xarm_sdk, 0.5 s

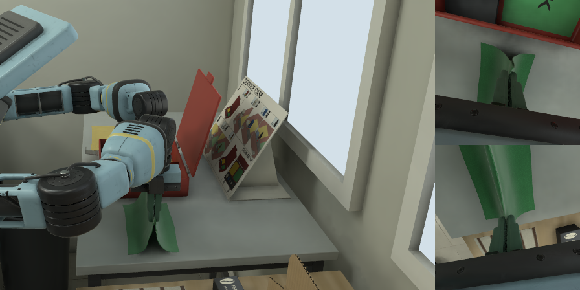R 558 -115 927, 0 0 -100, 100 0 0, 2. L 560 84 927, -1 -1 -100, 100 -1 -1, 2. Base. Camera 438 -1217 1533, 21 91 -36, 98 -20 7
right.set_servo_cartesian([558.5, -114.7, 926.9, -180.0, 0.1, 89.8])
right.set_gripper_position(17)
left.set_servo_cartesian([560.5, 83.7, 927.0, -179.6, 0.3, 89.5])
left.set_gripper_position(16)
base.move(0.0, 0.0, 0.0)

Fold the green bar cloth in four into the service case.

right.set_servo_cartesian([584.3, -115.3, 957.5, -180.0, 0.0, 89.8])
right.set_gripper_position(0)
left.set_servo_cartesian([585.3, 84.5, 956.5, -180.0, 0.1, 89.6])
left.set_gripper_position(0)
base.move(0.1, 0.1, 0.0)
